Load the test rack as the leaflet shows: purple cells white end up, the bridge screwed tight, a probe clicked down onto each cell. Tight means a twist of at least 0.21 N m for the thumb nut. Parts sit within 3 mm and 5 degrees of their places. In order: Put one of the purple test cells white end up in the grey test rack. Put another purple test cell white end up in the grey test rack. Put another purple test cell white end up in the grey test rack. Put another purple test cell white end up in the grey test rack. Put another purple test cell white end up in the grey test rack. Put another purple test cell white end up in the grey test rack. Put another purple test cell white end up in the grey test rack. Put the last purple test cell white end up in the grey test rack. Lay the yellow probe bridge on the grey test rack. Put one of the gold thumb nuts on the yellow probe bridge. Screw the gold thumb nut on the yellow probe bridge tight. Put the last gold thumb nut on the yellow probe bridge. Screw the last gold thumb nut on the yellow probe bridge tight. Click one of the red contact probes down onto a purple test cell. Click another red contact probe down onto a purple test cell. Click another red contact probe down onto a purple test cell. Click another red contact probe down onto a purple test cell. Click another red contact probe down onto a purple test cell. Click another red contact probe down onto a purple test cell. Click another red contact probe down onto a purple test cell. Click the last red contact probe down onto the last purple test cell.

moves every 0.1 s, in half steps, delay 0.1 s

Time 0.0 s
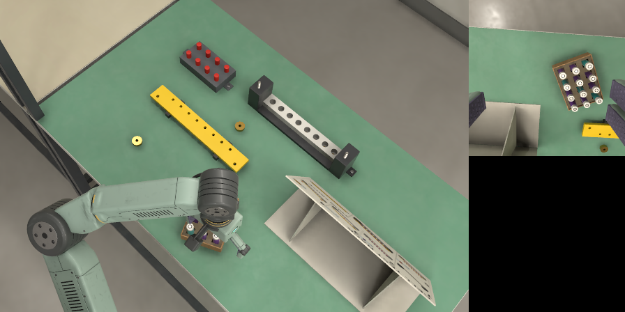C565 R501772330500600500423500564120e422754328

hold
R500494500
R500484500e500484500
R500474500e500472500
R500476500e498474502
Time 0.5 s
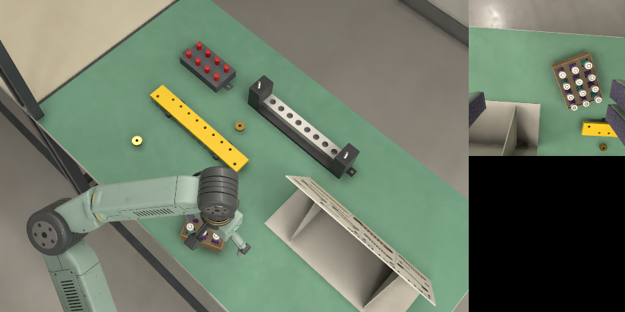C565 R501768330500600500423500564120e422751328

hold
hold
hold
hold
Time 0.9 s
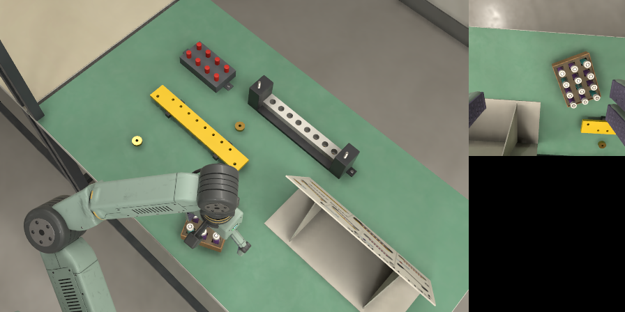C565 R501767330500600500423500564120e422749328

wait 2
B502503501
B506508503
B511515505
B516521507
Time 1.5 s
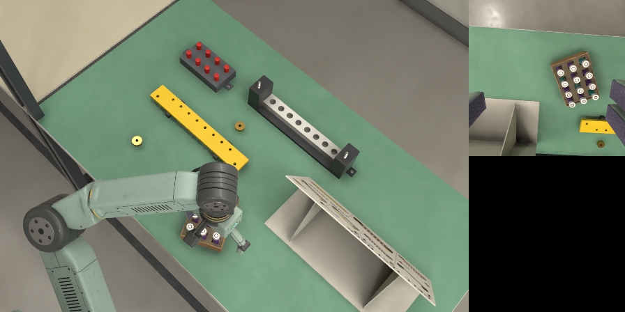C565 R500767333500600500423500564120e420749332

B520526508
B523530510
R500500500 B525534512
B528538513
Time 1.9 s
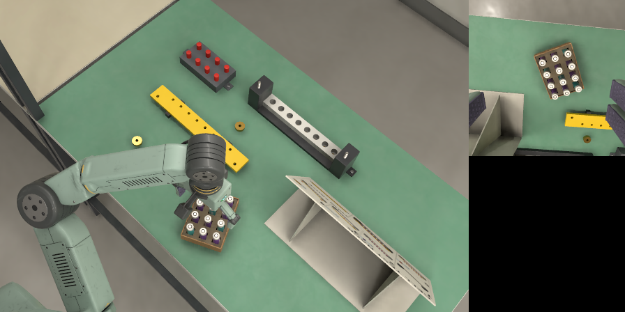C565 R494767350500600500421500562120e413749347

B530540513
B531541513
B530542514
B531543514
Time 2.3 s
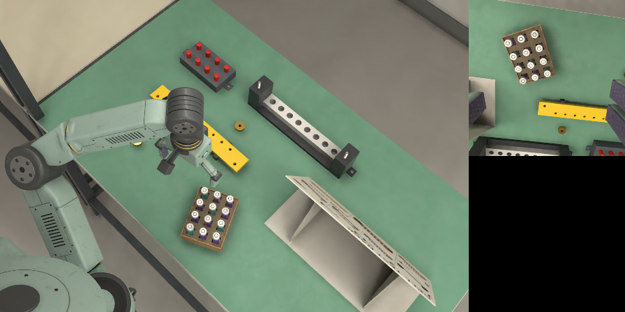C565 R483767374500600500419500559120e402749369

B530541514
B529539513
B527536512
B524532511
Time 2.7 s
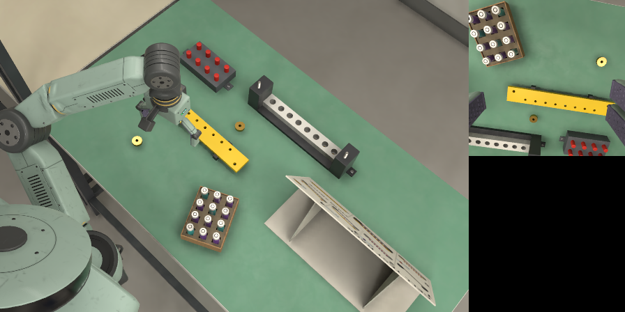C565 R471767397500600500417500555120e391749388

B521528510
B518523508
B514518506
B509512504
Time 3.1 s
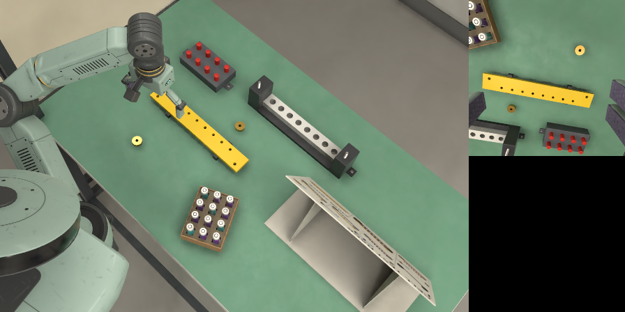C565 R463767413500600500415500553120e384749400

hold
hold
hold
hold
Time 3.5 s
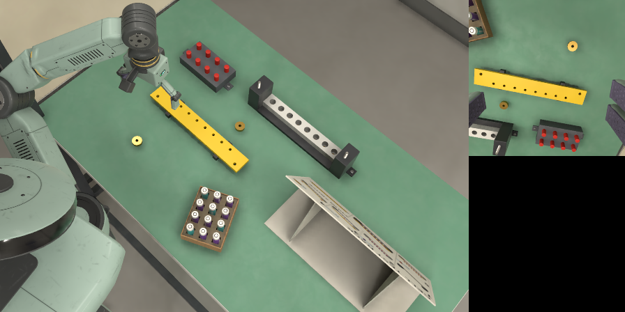C565 R461767415500600500415500552120e383749402

hold
hold
hold
R512514472500498500460
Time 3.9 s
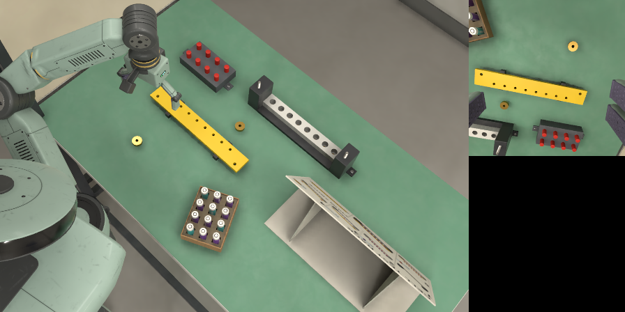C565 R461767415500600500415500552120e383749402

R524528442500494500460
R533536421500492500460
R537540410500492500460
R538544406500492500460e524498511
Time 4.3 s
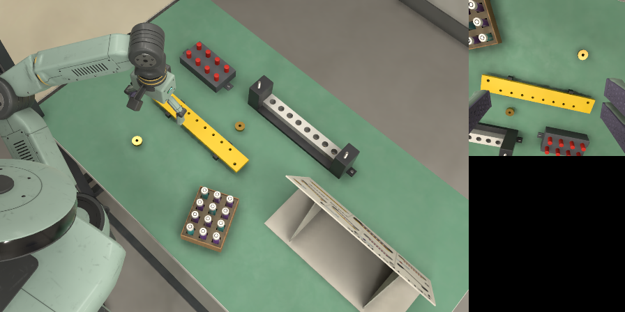C565 R467773402500600501413499549104e384747401

R538544404498492500460e539512530
R540544404498490500460e552514537
R540544406498490500460e565516540
R540546402498492500460e581520543
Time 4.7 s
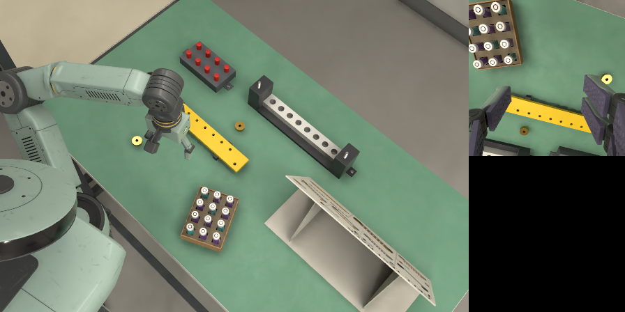C565 R475783382499600501409499543068e395749408

R538548406498492498461e588520538
R534556413498490498500e594528538
R532568423498490500500e593530533
R523568450498494500500e573542531
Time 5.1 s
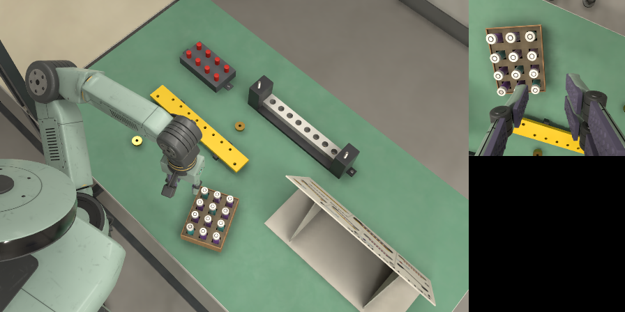C565 R483794363500600501407499536031e415753415

R512562474498496500500e546544526
R504540491e517530516
R500516498
R500502498
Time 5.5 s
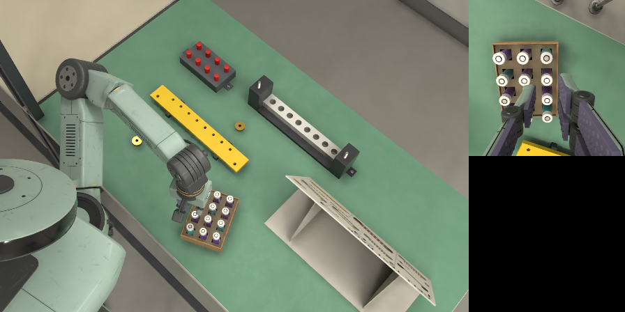C565 R486805358499600500406499534024e421759419

hold
hold
hold
R502500511500498500500
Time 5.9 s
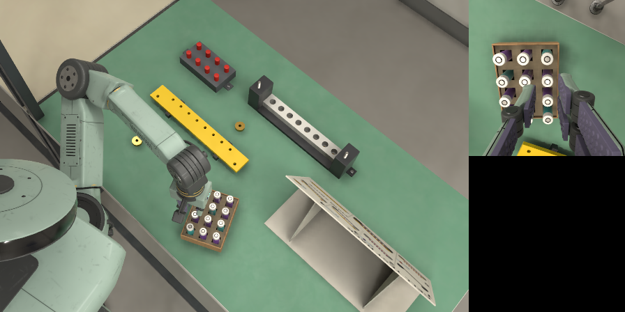C565 R486805358500600500406500534024e421759419

R504502519
R503516515500498500500
R501528506
R500524500
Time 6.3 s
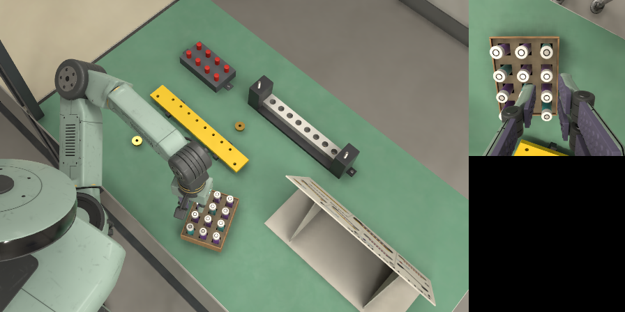C565 R486808360499600500405500533024e420761420

R500510500
hold
hold
hold
R500524500
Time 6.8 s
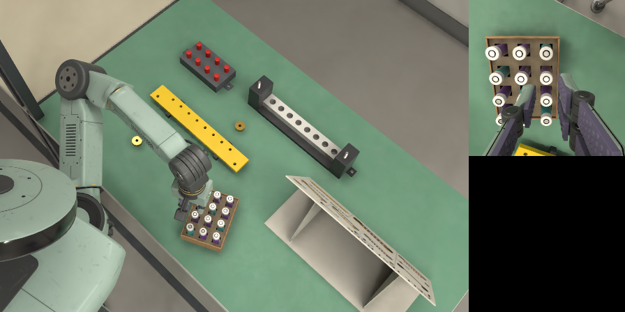C565 R486810360500600500405500533024e420762420

R500546500
R500554500
R500552498
R500544498
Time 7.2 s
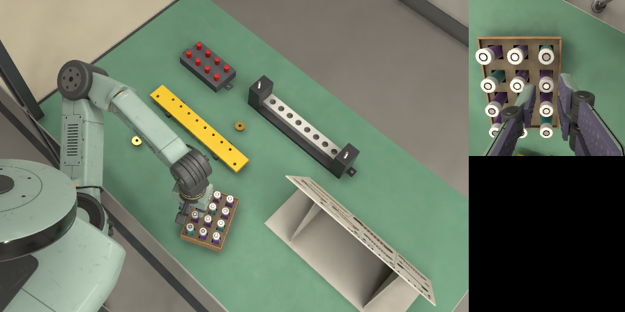C565 R486819360499600500406499533024e421766421

R500536500
R500520500
hold
hold
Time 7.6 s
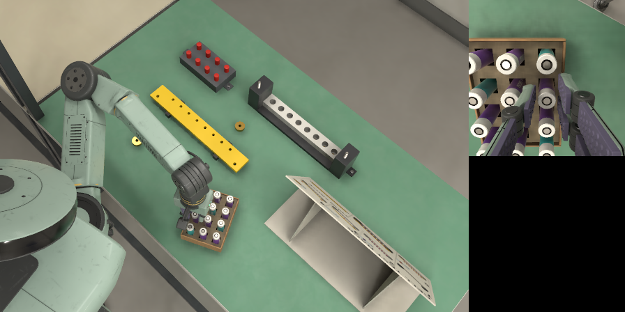C565 R486825360500600500405500533024e421768422

R500500500500498500488
hold
R500500502500500500500
hold
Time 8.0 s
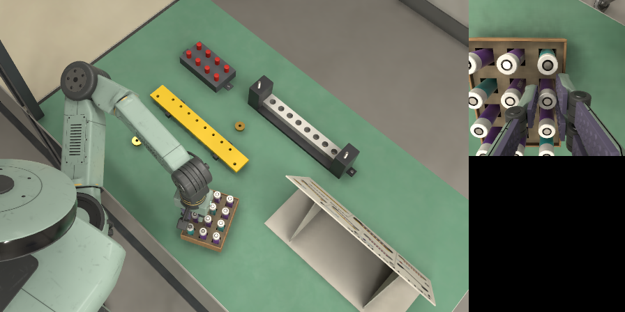C565 R486825360500600500405500532017e421768422

hold
hold
R500500498500500500494
hold
R500500500
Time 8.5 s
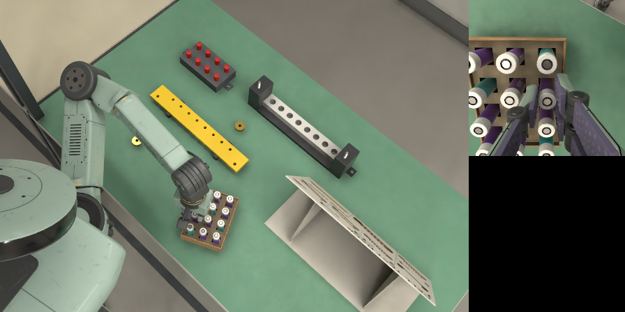C565 R486825360500600500405500532016e421768422

hold
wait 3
R500468500
R500436502500498500500
R505412507500486500500
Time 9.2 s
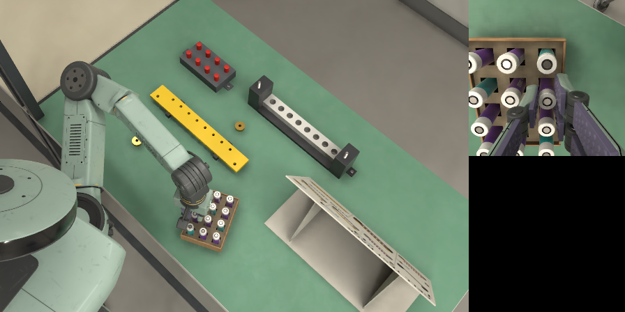C565 R486821360500600500405500532016e420765421

R510406518500474500500
R525410540500466500500
R537424559500464500500e488460481
R547444577500462500500e493468484
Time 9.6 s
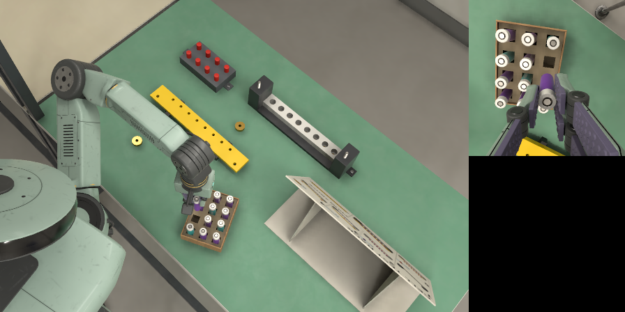C565 R490802366500600500401500513016e417757417

R555458589500460500500e500476488
R556476595502462500500
R556488593502464498500
R558492596502462498500e534520511
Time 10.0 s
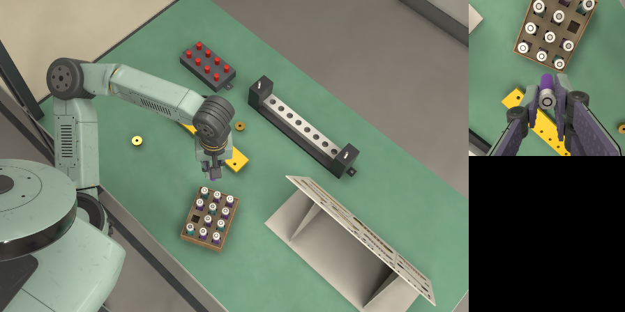C565 R501794385499600499401499485016e419754416

R560494598502462498500e542524513
R560498598502462500500
R560496596502460500500
R558496594502462498500
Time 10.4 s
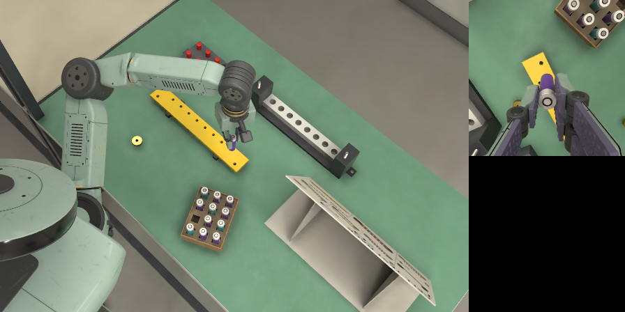C565 R513792406499600499409499458016e429756417

R558496596504462499500
R560496598502462498500
R560496598502462498500
R558498596504462499500
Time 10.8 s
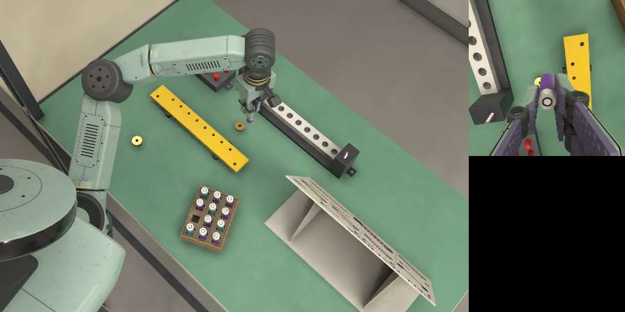C565 R525791427499600498425498434016e442757416

R558500594504462499500
R559510592502462498500
R556526587502464498500
R540544561504470499500
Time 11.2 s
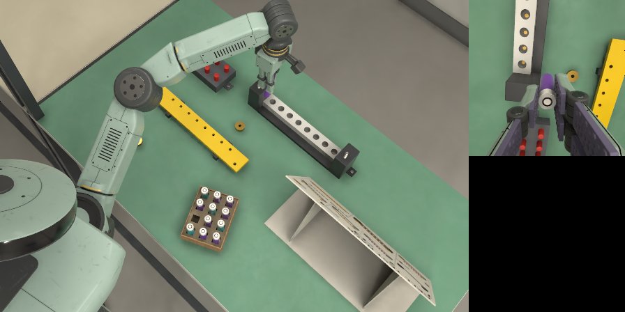C565 R537792447500600498446498416016e463761410

R520554531504476499500
R507540514504486501500
R503516505
R504504499
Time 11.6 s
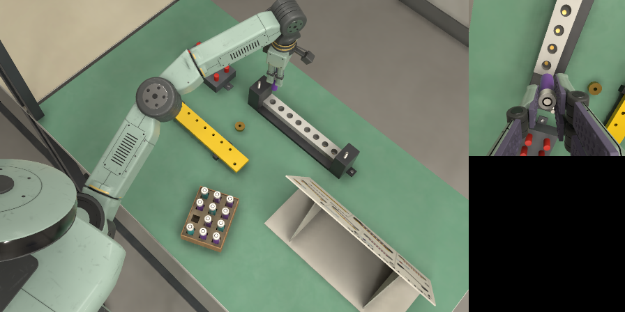C565 R541801454500600500459500409016e466765410

hold
hold
hold
R500520498
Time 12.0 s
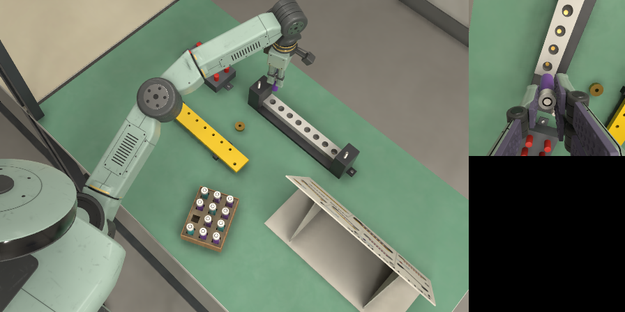C565 R541801453500600500458500409016e466765410

R502542498e481510512
R502560500
R500562500
R500554500
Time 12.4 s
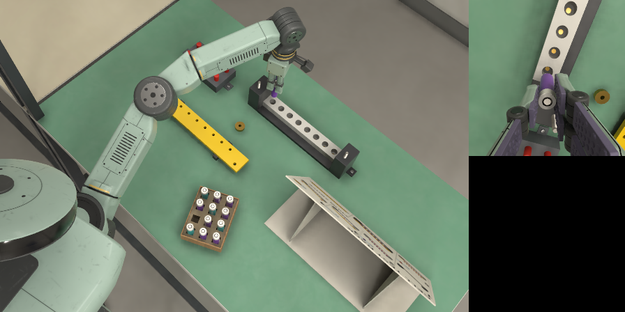C565 R541813453500600500458500409016e462769413

R498542502
R500530500
R500524500
R500524500
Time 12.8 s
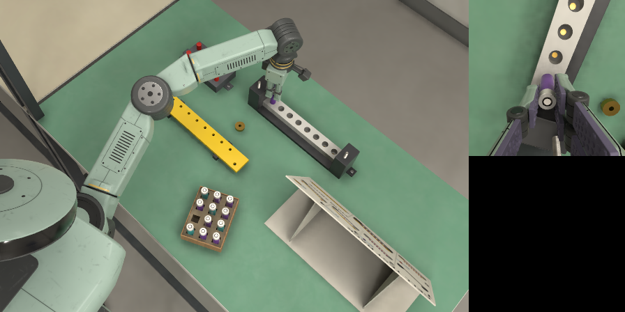C565 R541820453500600500458500409016e461772415

R500524500
R500516500
hold
hold
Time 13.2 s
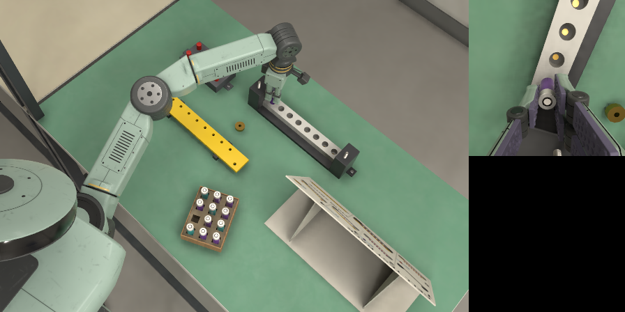C565 R541823453500600500458500409016e460773416

R500502500500500500510
R500502500500500500509
hold
hold
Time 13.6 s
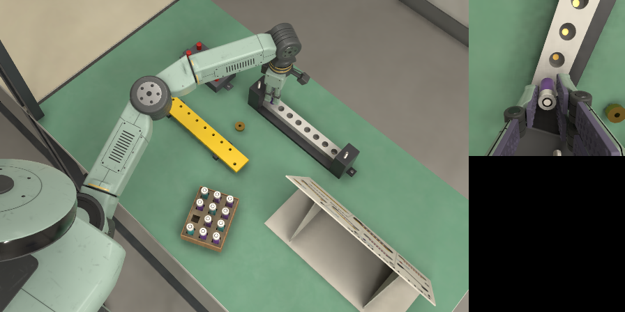C565 R541823453500600500458500409026e460773416

hold
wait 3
R500468500
R498438498
R493422484500508500500
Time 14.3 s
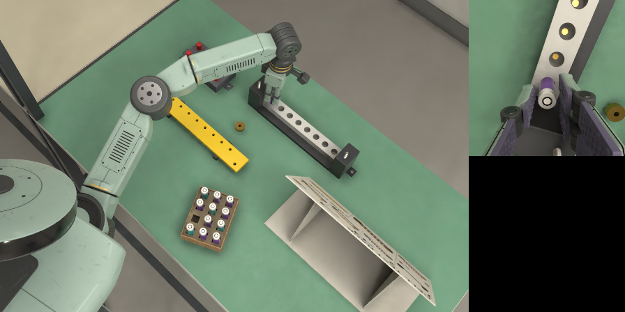C565 R541819453500600500458500409025e461771415

R486424471500520500500
R471450443500528500500
R458478416500534500500
R452496406500536500500
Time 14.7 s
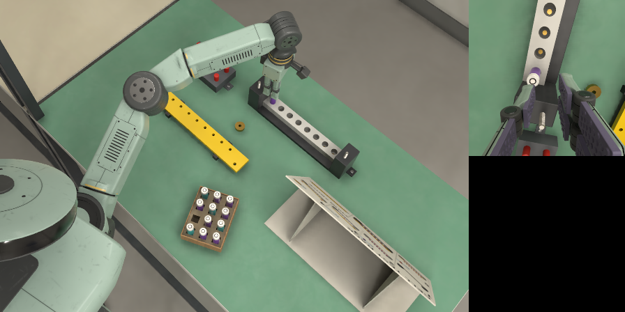C565 R537806444500600501445501417025e450763416

R451502400498540502500
R450504398498540502500
R451504400498538502500
R450504398498540502500
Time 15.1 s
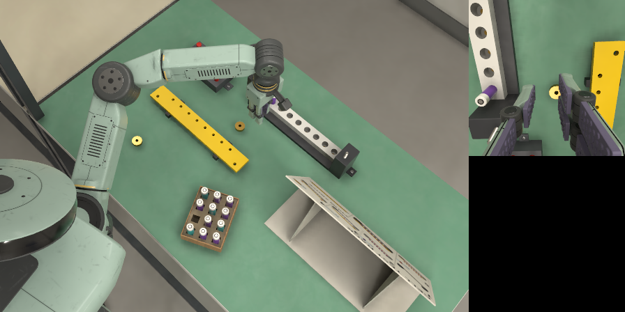C565 R527806422501600502423501436025e436760418

R450502396496540501500
R450504398496540501500
R451504400498538502500
R451504398498538502500
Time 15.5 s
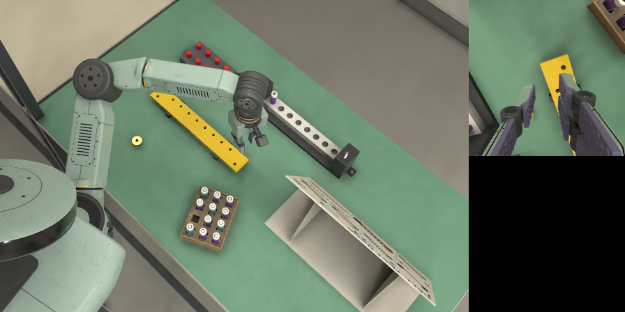C565 R516807400501600501408501461025e428760419

R450504396498540502500e486496499
R450504396498540502500
R451502398498540502500
R450502396498540502500
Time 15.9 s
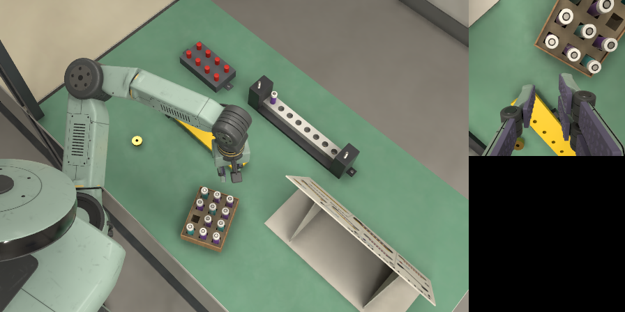C565 R506808378501600501401501489025e426759419

R451504400498538502500
R453510401498538502500
R456516405498538502500e544518505
R467532430498532502500e552542513
